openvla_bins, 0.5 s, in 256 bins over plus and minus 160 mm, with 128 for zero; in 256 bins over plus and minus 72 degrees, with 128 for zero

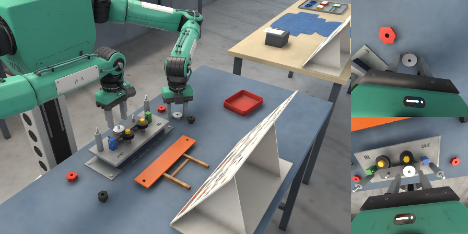R -189 11 1014, 1 82 57, -58 47 -67, 50. L 7 -9 1233, 1 82 57, 99 -11 14, 50. Base. Camera 713, -1 -82 -57

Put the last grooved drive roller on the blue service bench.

128 150 142 128 129 128 115 128 128 128 128 128 128 116 128 128 128
